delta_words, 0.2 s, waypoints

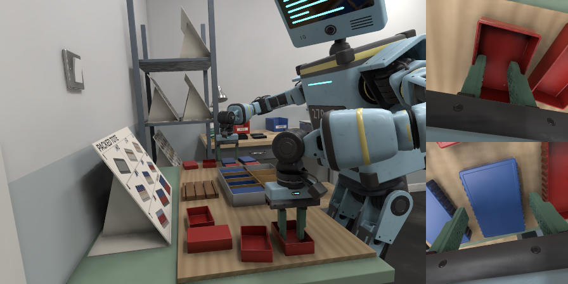R 65 295 1281, 1 100 0, -100 1 -4, 83. L 167 311 534, 0 100 0, -100 0 -8, 30. Base. Camera 344, -1 16 99, 100 5 0

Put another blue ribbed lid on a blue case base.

R down 8 ccw 1 L right 0 open 1 B500500500
